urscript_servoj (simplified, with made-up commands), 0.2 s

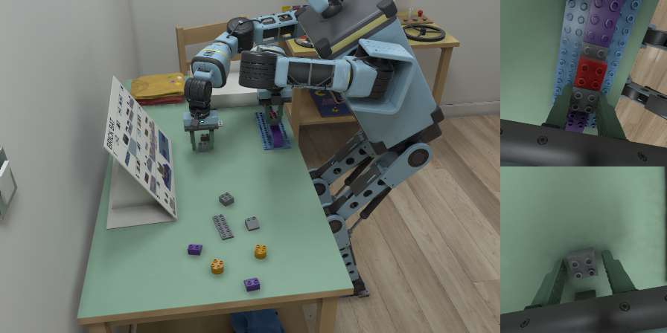R joints 120 -6 -107 58 99 -75 -27, 562 66 16, 0 0 -100, 100 1 0, 49. L joints 133 10 -108 126 -90 70 25, 311 4 63, 0 0 -100, -100 0 0, 31. Torso joints 345. Base. Camera 559 1457 893, -9 -81 -57, -99 12 -1
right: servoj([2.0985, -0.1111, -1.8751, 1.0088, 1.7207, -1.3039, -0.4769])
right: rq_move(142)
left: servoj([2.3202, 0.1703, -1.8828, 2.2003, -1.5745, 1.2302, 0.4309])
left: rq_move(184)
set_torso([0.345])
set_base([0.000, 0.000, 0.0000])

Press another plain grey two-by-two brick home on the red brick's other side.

right: servoj([2.1023, -0.1097, -1.8738, 1.0118, 1.7213, -1.3055, -0.4754])
left: servoj([2.3261, 0.1680, -1.8918, 2.2009, -1.5748, 1.2209, 0.4336])
left: rq_move(255)
set_torso([0.343])
set_base([0.000, 0.000, 0.0001])
